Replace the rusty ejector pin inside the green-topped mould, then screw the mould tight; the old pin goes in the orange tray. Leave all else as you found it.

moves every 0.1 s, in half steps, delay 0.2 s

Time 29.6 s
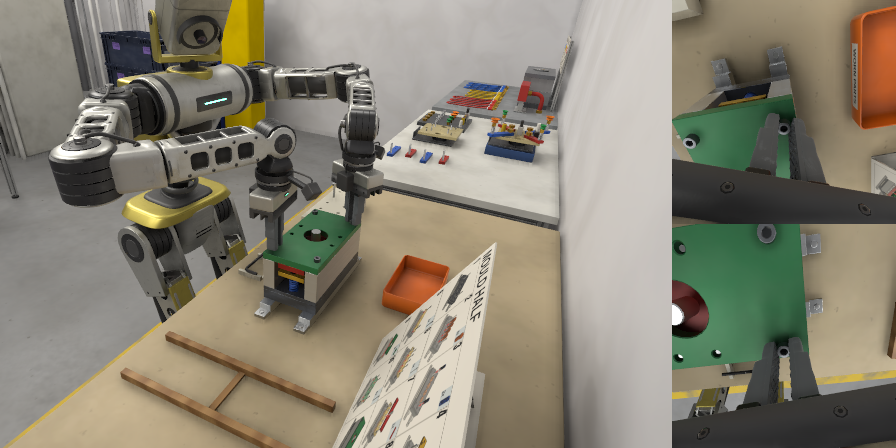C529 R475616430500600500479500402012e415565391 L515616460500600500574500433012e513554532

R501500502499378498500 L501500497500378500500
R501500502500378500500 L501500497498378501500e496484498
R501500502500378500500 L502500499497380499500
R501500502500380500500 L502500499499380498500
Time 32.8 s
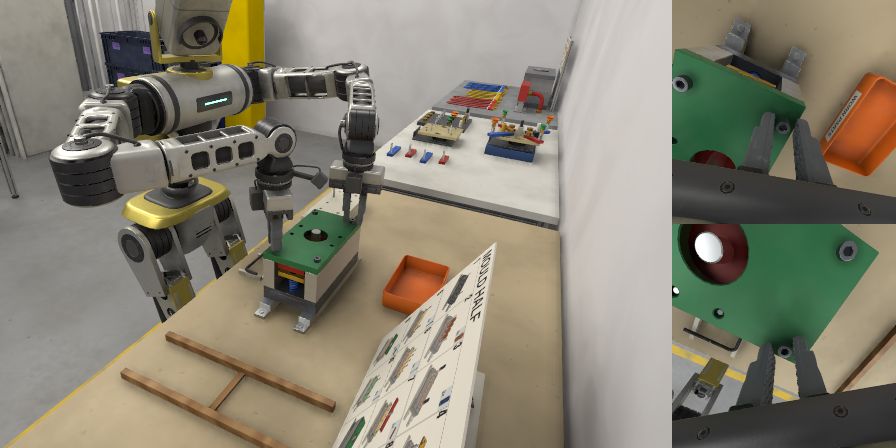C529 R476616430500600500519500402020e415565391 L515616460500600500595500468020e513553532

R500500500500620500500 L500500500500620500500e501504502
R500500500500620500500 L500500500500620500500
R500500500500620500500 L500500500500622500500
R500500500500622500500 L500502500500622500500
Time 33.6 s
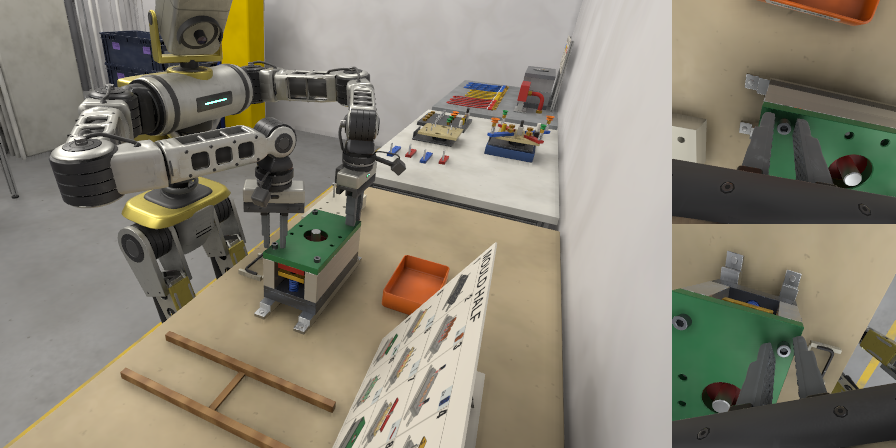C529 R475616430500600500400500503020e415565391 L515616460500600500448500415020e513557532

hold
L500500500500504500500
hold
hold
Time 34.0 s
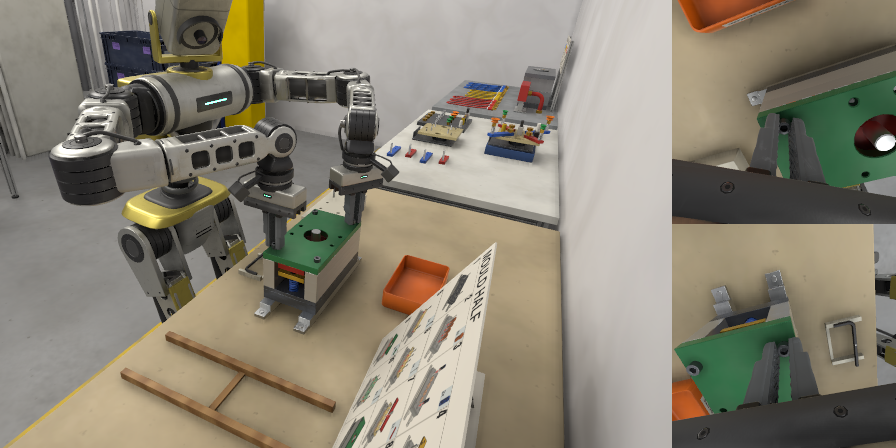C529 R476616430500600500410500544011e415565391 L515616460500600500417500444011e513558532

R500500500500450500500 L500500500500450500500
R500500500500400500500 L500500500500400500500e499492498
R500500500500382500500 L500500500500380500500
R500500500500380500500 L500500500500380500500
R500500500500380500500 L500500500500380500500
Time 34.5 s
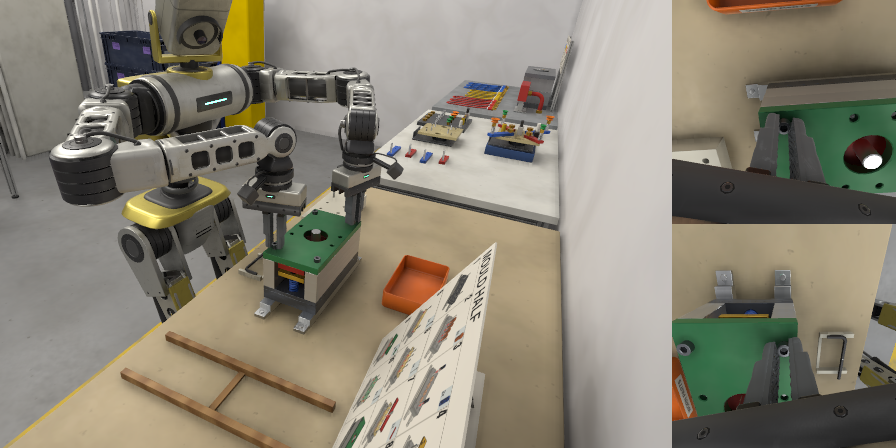C529 R476616430500600500400500510011e415565391 L515616460500600500442500419011e513557532

R500500500500380500500e500498500 L500500500500380500500
R500500500500380500500 L500500500500380500500
R500500500500378500500 L500500500500378500500e498488501
R500500500500378500500 L500500500500378500500
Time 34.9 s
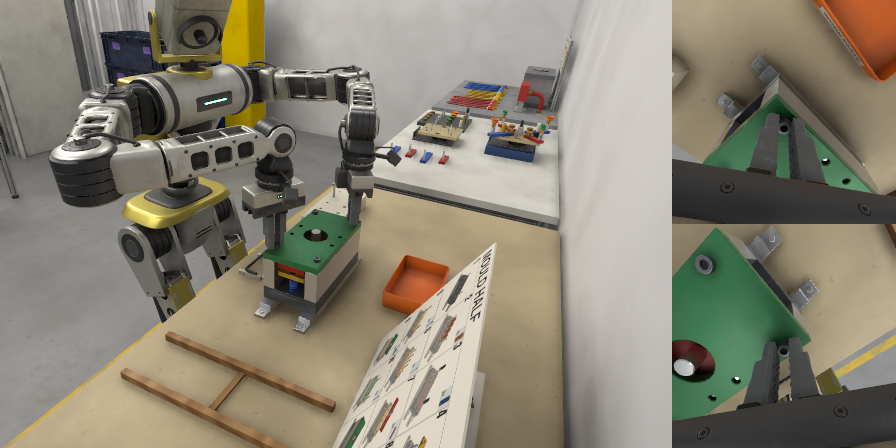C529 R475616430500600500430500429011e415565391 L515616460500600500527500404011e513556532

R500500500500380500500 L502500499500380500500
R501500502500380500500e503494501 L502500499500380500500
R501500502500378500500 L502500499500378500500
R501500502500378500500 L502500499499378498500
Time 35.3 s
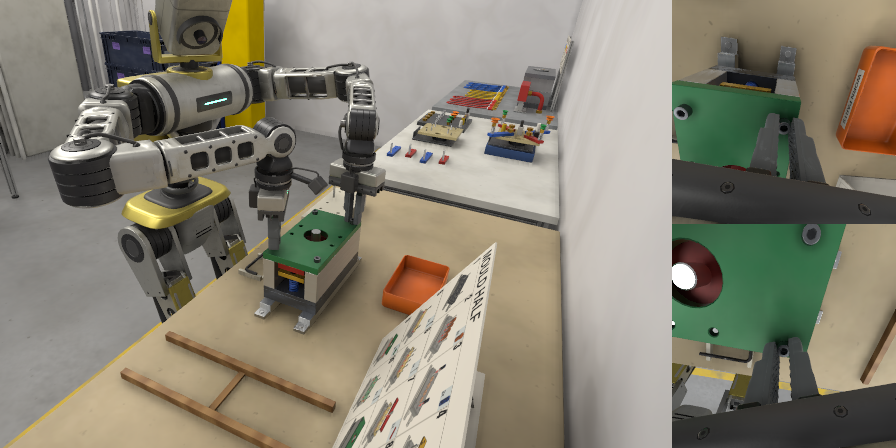C529 R475616430500600500512500401011e415565391 L515616460500600500592500461011e513554532

R501500502500378500500 L502500499499380498500e496484498
R501500502500380500500 L502500499500380500500
R501500502500380500500 L502500499500380500500
R501500502500378500500 L502500499500378500500
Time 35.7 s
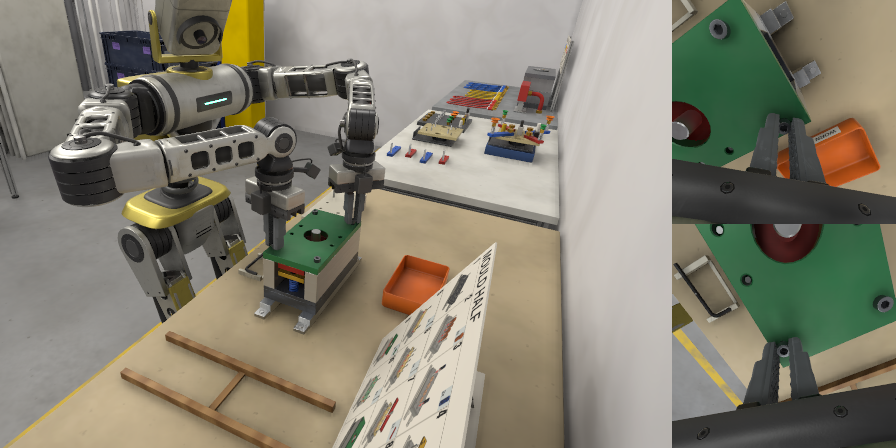C529 R475616430500600500585500447011e415565391 L515616460500600500588500547011e512551532

R499500503500378500500e500496500 L502500499500378500500
R499500503500378500500 L502500499500380500500
R499500503501380502500 L502500499500380500500
R499500503501380502500 L503500501502378499500e492480493
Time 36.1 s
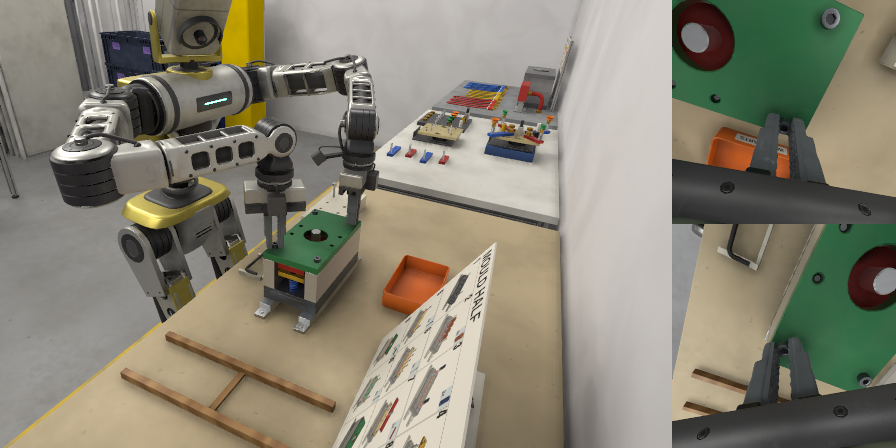C529 R476615430500600499594500533011e415565391 L515616460500600500518500598011e512549531

R499500503501378502500 L503500501502378499500
R499500503501378502500 L503500501500380500500
R498500501501388502514 L503500501500388500514
R498500501500430500509 L503500501502428499509
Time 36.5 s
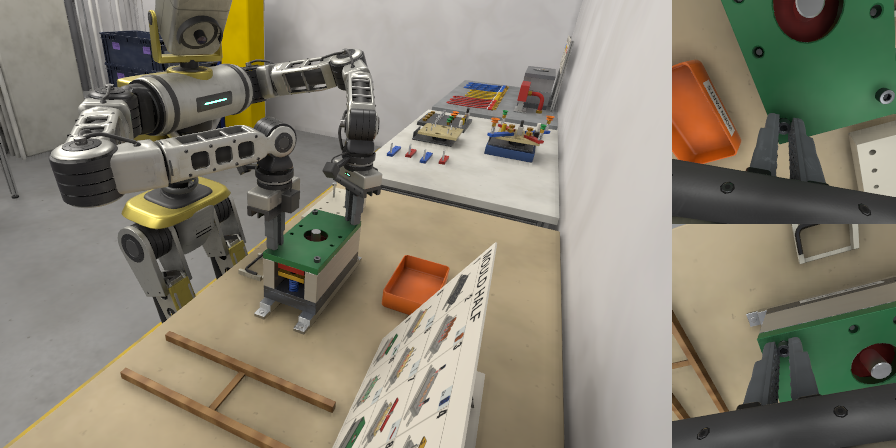C529 R476615430500600500533500594011e415565391 L515616460500600500434500575011e510545530

R500500500500474500500
L497500499500496500500
R500500500500508500500e500494500 L500500500500508500500
R500500500500550500500e500494500 L500500500500550500500
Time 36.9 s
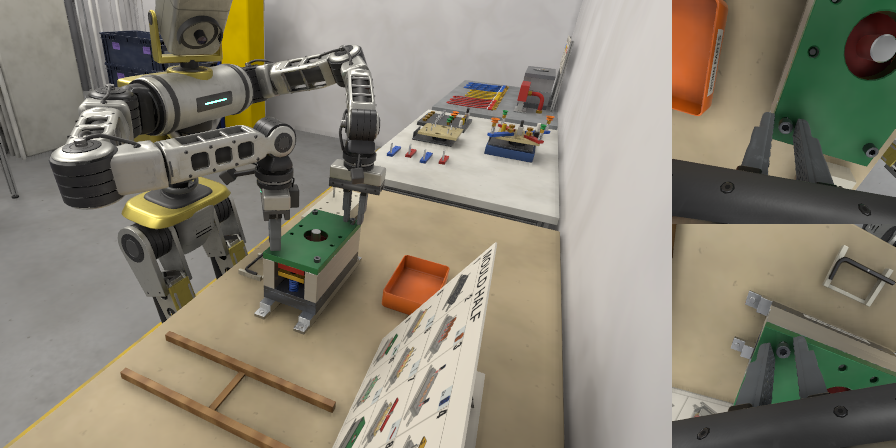C529 R475615430500600500479500598020e415566391 L515616460500600501405500531020e509543530

R500500500500594500500 L500500500500596500500
R500500500500616500500 L500500500500616500500
R500500500500620500500 L500500500500620500500
R500500500500622500500e499494498 L500500500500622500500
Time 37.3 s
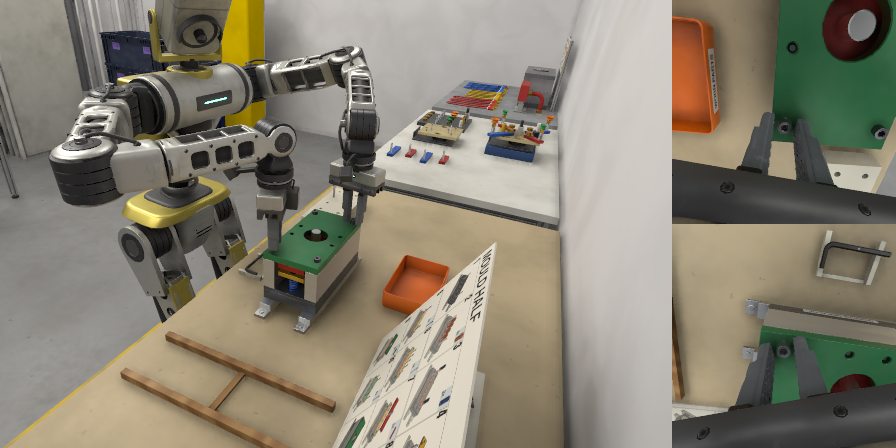C529 R476615430500600500515500599020e415565391 L515615460500600500422500562020e510544530

R500500500500622500500 L500500500500622500500
R500498500500622500500 L500500500500620500500
R500498500502620499500 L500500500500620500500
R500500500502620499500 L500502500500620500500
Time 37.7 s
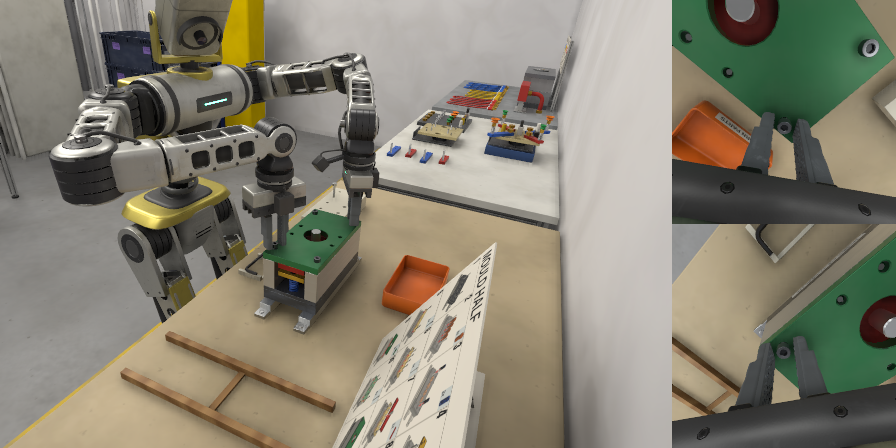C529 R475616430500600500586500550020e415565391 L515615460500600500500500600020e511548531

R500502500500620500500 L500500500500620500500e503506505
R500502500500622500500 L500500500500622500500
R500500500500622500500 L500500500500622500500
R500500500500620500500e499494498 L500500500500620500500
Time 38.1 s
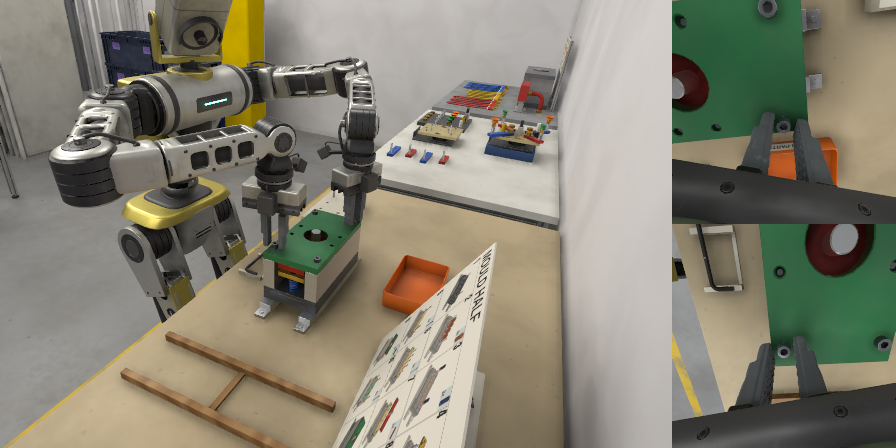C529 R476615430500600500593500464020e415565391 L515615460500600500578500563020e512551532

R500500500500620500500 L500500500500620500500
R500500500500620500500 L500500500500620500500
R500500500500620500500 L500500500500620500500
R500500500500622500500 L500500500500620500500
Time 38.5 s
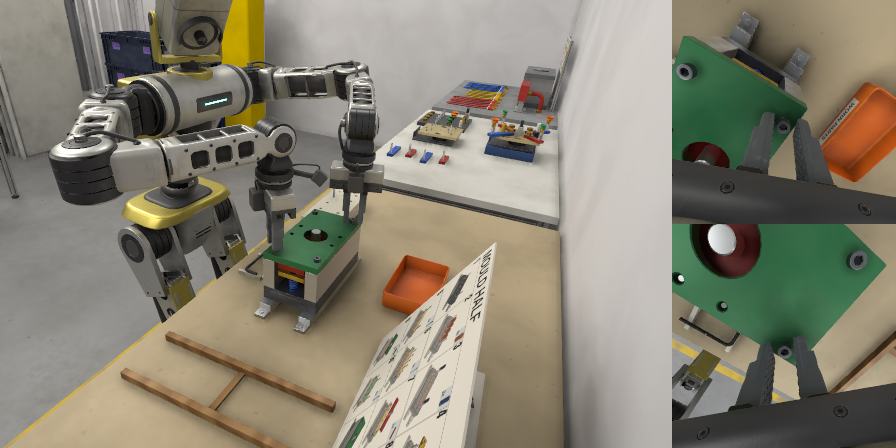C529 R476615430500600500530500405020e415564391 L515615460500600500598500479020e513553532

R500500500500622500500 L500500500500622500500
R500500500500620500500e500494500 L500500500500622500500e501504502
R500500500500620500500 L500500500500620500500
R500500500500622500500 L500500500500620500500
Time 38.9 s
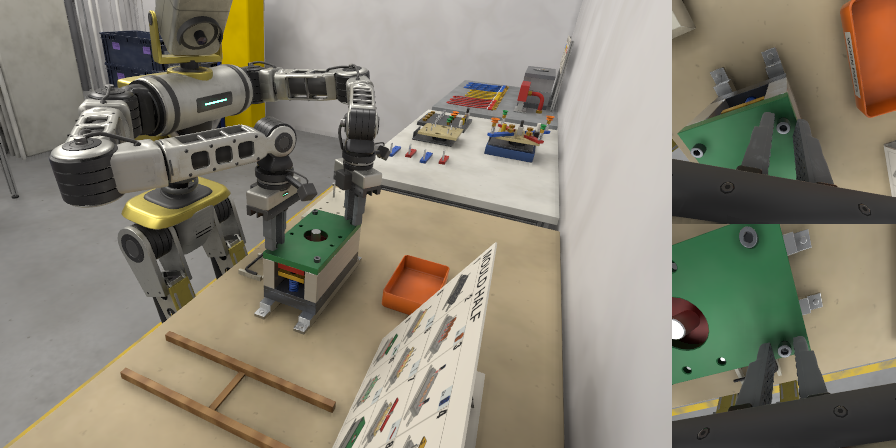C529 R476615430500600500444500417020e415565391 L515615460500600500544500410020e513555532

R500500500500622500500 L500502500500620500500
R500500500500620500500 L500500500502620499500
R500500500500612500480 L500500500502614499480
R500500500500570500500 L500500500500572500500
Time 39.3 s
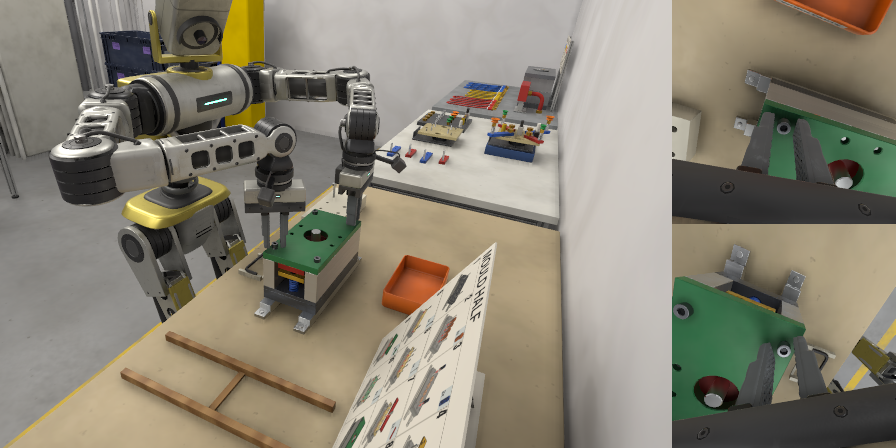C529 R476615430500600500400500492020e415565391 L515615460500600500458500409020e513557532

R500500500500526500500 L500500500500526500500
hold
hold
hold
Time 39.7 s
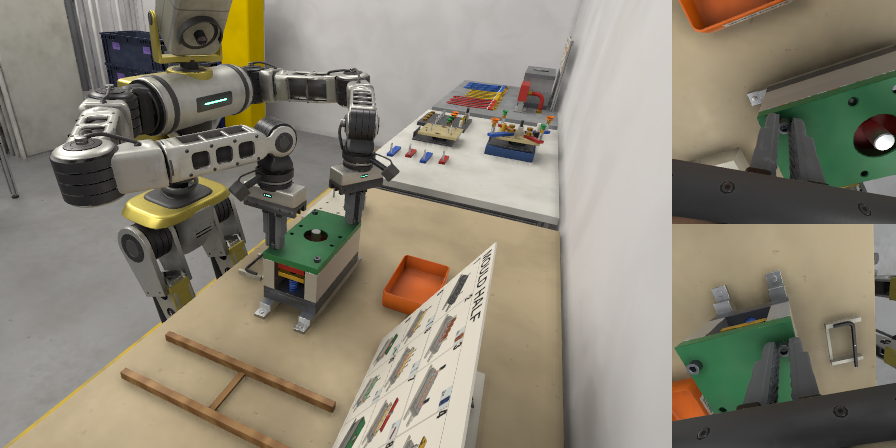C529 R476615430500600500410500544012e415565391 L515615460500600500417500444011e513558532

R500500500500450500500e499492498 L500500500500450500500
R500498500500400500500 L500500500500400500500e499492498
R500498500500382500500 L500500500500380500500
R500498500500380500500 L500500500500380500500
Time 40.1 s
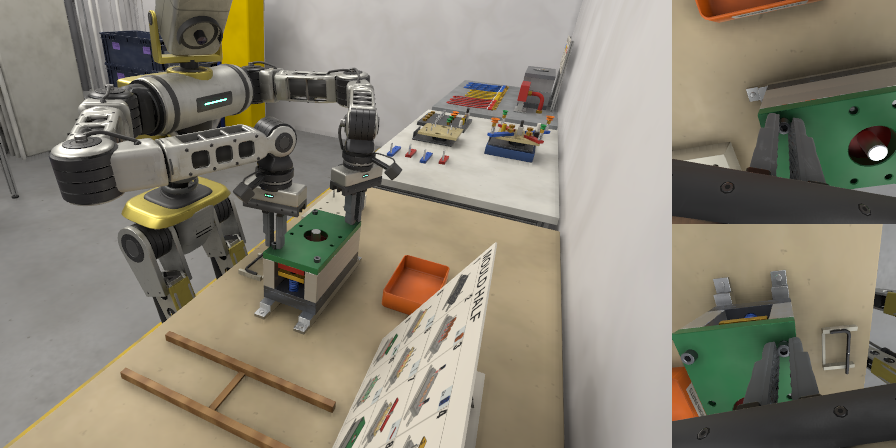C529 R476615430500600500402500521012e415564391 L515615460500600500433500425011e513557532

R500498500500378500500 L500498500500380500500
R500498500500378500500 L500498500500380500500e498488501
R500496500500380500500 L500498500500380500500
R500496500500380500500 L500498500500380500500
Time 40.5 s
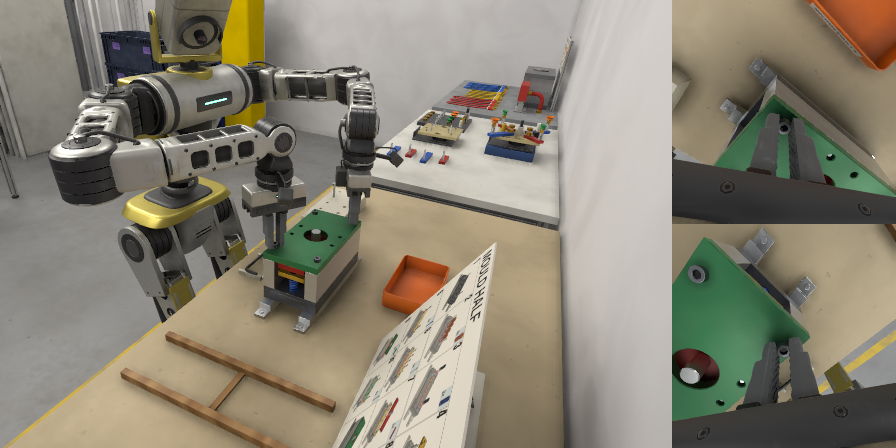C529 R475615430500600500423500437012e415565391 L515615460500600500516500401011e513556532

R500496500500380500500e499492498 L500498500500378500500
R501496502500380500500 L502496499500378500500
R501496502500378500500 L502496499500380500500
R501496502500378500500 L502496499499380498500
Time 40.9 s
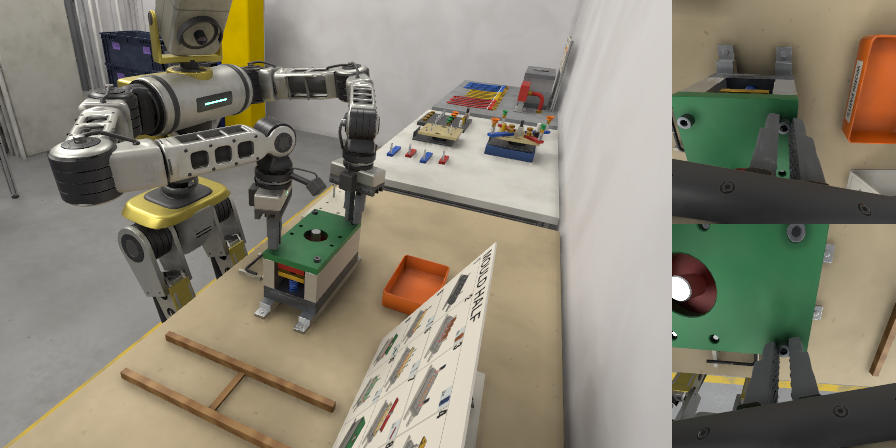C529 R475615430500600500500500400012e415565391 L515615460500600500587500451011e513554532

R501494502500380500500 L502496499499378498500e496482498
R501494502500380500500 L502496499499378498500
R501494502502378499500 L502496499499380498500
R501494502502378499500 L502494499499380498500
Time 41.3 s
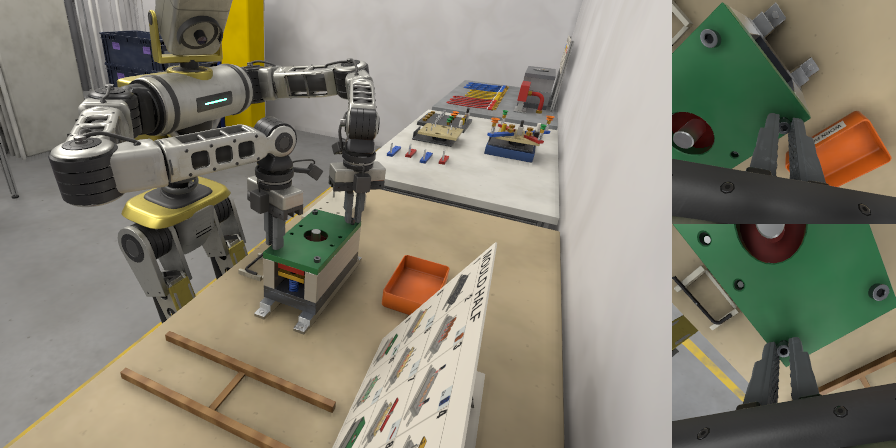C529 R475615430500600500578500438012e415565391 L515615460500600500593500537011e513552532

R501494502500380500500e499492498 L502494499499378498500
R499492503500380500500 L502494499499378498500
R499492503500378500500 L502494499500380500500
R499492503500378500500 L502494499500380500500
